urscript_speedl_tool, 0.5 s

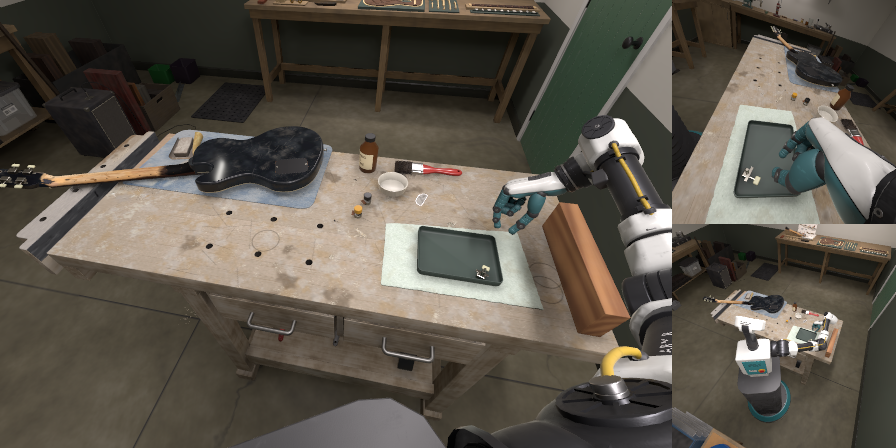R 379 518 459, -18 94 -29, -85 0 53, 7, tips 15 31 125, 15 62 125, 6 44 74, -10 40 66, -21 39 60. Base. Head -18 48. Camera 661, 0 74 67, 100 0 0

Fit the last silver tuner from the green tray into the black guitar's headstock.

speedl(in_tool([-0.004, -0.006, 0.070, -0.01, 0.00, 0.02]), a=5)
rq_move(237)
set_thumb([0.000, 0.000, 0.000])
set_index([0.000, 0.000, 0.000])
set_middle([0.000, 0.000, 0.000])
set_ring([0.000, 0.000, 0.000])
set_little([0.000, 0.000, 0.000])
set_base([0.000, 0.001, 0.000])
set_head([0.00, 0.00])
